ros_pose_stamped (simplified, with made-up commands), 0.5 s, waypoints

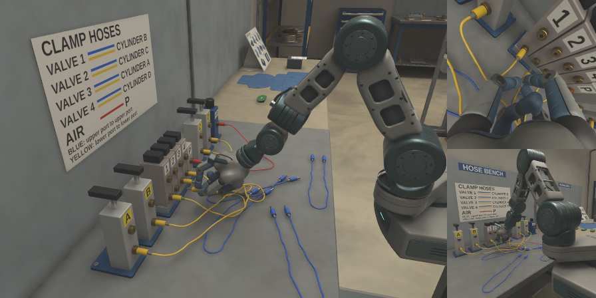R 653 88 68, 71 -1 -71, -2 -100 0, 3, tips 0 -11 158, 19 0 157, 0 11 158, 23 0 99. Base. Camera 407 831 606, 22 -86 -46, -97 -24 -1
pose: {position: {x: 0.6527, y: 0.0884, z: 0.0676}, orientation: {x: 0.924, y: -0.009, z: 0.382, w: 0.004}}
gripper: {position: 0.0029}
thumb: {thumb_x: 0.0000, thumb_y: -0.0113, thumb_z: 0.1579}
index: {index_x: 0.0190, index_y: 0.0000, index_z: 0.1568}
middle: {middle_x: 0.0000, middle_y: 0.0106, middle_z: 0.1584}
ring: {ring_x: 0.0234, ring_y: 0.0000, ring_z: 0.0987}
base: {forward: 0.0000, left: 0.0000, turn_left: 0.000}

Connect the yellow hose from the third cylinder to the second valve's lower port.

pose: {position: {x: 0.6608, y: 0.0853, z: 0.0606}, orientation: {x: 0.923, y: -0.011, z: 0.384, w: 0.004}}
gripper: {position: 0.0000}
thumb: {thumb_x: 0.0000, thumb_y: -0.0041, thumb_z: 0.1545}
index: {index_x: 0.0175, index_y: 0.0000, index_z: 0.1562}
middle: {middle_x: 0.0000, middle_y: -0.0018, middle_z: 0.1514}
ring: {ring_x: 0.0234, ring_y: 0.0000, ring_z: 0.0990}
